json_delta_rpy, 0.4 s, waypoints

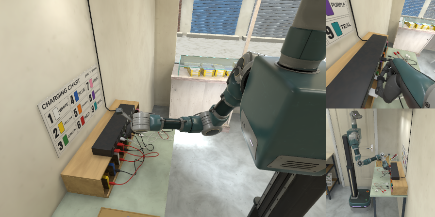R 532 -281 127, 51 2 -86, -6 -100 -6, 4, tips 17 33 106, 18 59 109, 6 45 64, -10 43 56, -22 42 51. Base. Camera 285 386 731, 8 -84 -54, -99 -12 3

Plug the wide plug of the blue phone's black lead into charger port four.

{"arm": {"position": {"x": 4.7, "y": 1.0, "z": 1.7}, "rotation": {"roll": -0.1, "pitch": 0.0, "yaw": 0.0}, "grip": 0.00, "thumb": {"thumb_x": 1.6, "thumb_y": 7.4, "thumb_z": -3.4}, "index": {"index_x": 2.1, "index_y": -8.0, "index_z": -5.1}, "middle": {"middle_x": 0.0, "middle_y": 1.0, "middle_z": -0.8}, "ring": {"ring_x": -0.1, "ring_y": -0.4, "ring_z": 0.2}, "little": {"little_x": 0.2, "little_y": 0.4, "little_z": -0.3}}}
